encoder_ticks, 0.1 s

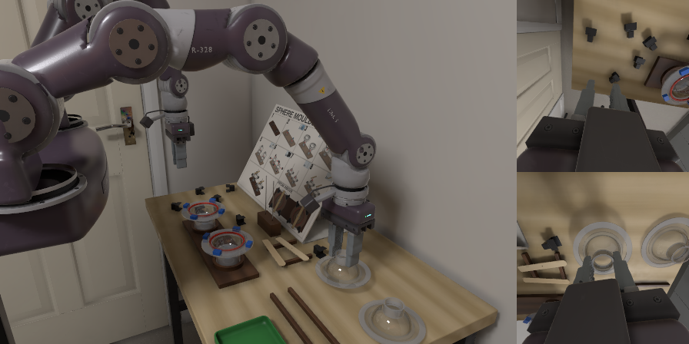R joints 0 64 13 64 0 39 -12, 567 -190 65, 0 0 -100, 20 -98 0, 35. L joints 25 34 14 121 -1 11 -22, 349 323 133, -1 0 -100, 5 -100 0, 28. Torso joints 831. Base. Camera 161 -704 483, 37 86 -35, 92 -40 -1
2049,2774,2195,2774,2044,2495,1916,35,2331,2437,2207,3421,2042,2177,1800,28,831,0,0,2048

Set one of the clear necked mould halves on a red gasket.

2036,2684,2212,2848,2044,2496,1929,1,2332,2436,2208,3422,2043,2176,1799,28,831,0,0,2048
